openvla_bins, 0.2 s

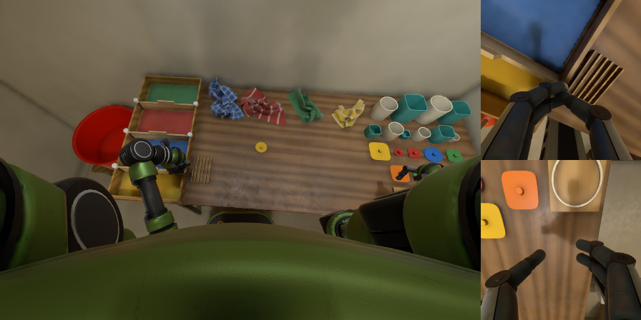R 609 97 725, 0 36 93, 2 93 -36, 45, tips 0 -32 146, 12 30 147, -12 30 147. L -241 35 790, 0 35 94, 94 -33 13, 0, tips 0 0 142, 12 -3 144, -12 -1 144. Base. Head 0 69. Camera 837, 0 -36 -93

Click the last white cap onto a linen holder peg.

128 128 128 128 128 128 91 128 128 128 128 128 128 128 128 128 128 126 125 128 128 128 0 128 128 128 128 128 128 128 128 128 128 128 128 128 128
